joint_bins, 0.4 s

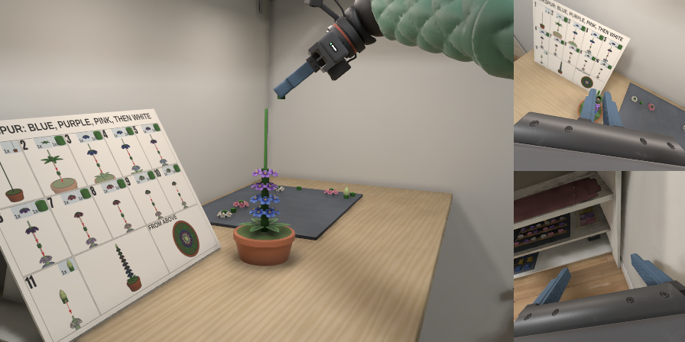R joints -35 -1 1 142 1 -50 -1, 454 -242 565, 84 0 -54, 0 -100 0, 110. L joints 103 58 -87 109 53 -85 -109, 862 389 1067, 71 29 -64, 39 -92 0, 13. Torso joints 479. Base. Camera 492 1173 1082, 46 -87 -18, -88 -47 1

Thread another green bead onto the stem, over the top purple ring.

128 128 128 128 128 128 128 255 127 126 128 123 127 130 126 22 128 128 128 128
